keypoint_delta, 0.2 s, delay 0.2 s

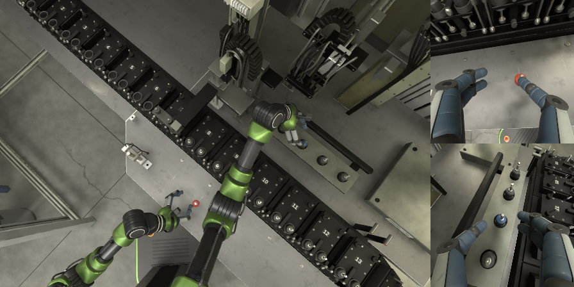R 317 937 223, 60 70 -38, -35 -19 -92, 52, tips 0 -35 146, 12 34 146, -12 34 146. L -133 1074 -21, 43 71 56, 64 20 -75, 52, tips 0 36 146, 12 -33 146, -12 -33 146. Camera 2085, -1 98 20, 100 1 0

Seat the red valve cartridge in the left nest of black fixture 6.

Rt500500500i500500500m500500500 L522500457503501497497500504t500499499i500500500m500500500
